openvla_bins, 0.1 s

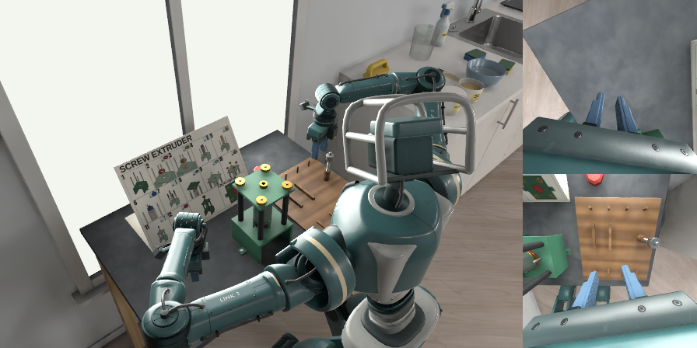R 187 -74 1367, -3 73 68, 59 -54 60, 42. L -185 277 1176, -3 73 69, -13 -69 72, 22. Base. Camera 1090, 2 -73 -68

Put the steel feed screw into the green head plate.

137 122 143 128 119 119 98 128 128 128 128 128 128 51 128 128 128
